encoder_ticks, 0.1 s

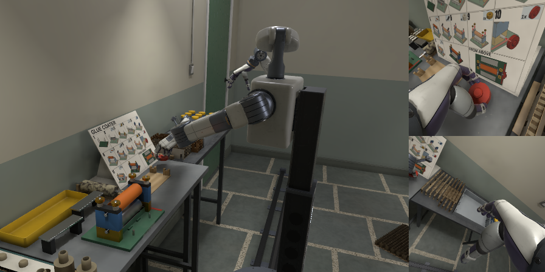R joints 2 70 52 130 87 -112 26, 340 -423 395, 0 0 -100, 100 0 0, 96, tips 15 -12 123, 21 106 124, 4 106 125, -13 107 122, -28 104 102. L joints 63 -2 -85 67 25 -99 135, 612 -37 52, 24 -13 -96, -48 -88 0, 46, tips 15 -17 124, 24 -78 125, 6 -78 125, -10 -43 56, -22 -42 51. Torso joints 780. Base. Camera -241 1412 701, 37 -88 -30, -91 -40 4
2073,2847,2635,3532,3037,776,2345,96,15,-12,123,21,106,124,4,106,125,-13,107,122,-28,104,102,2760,2025,1080,2808,2335,924,3581,46,15,-17,124,24,-78,125,6,-78,125,-10,-43,56,-22,-42,51,780,0,0,2048

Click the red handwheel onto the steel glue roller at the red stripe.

2073,2847,2635,3532,3037,776,2344,96,15,-12,123,21,106,124,4,106,125,-13,107,122,-28,104,102,2772,2077,1075,2897,2345,912,3535,31,17,-46,117,22,-62,122,6,-64,122,-10,-42,56,-21,-42,51,780,0,0,2048
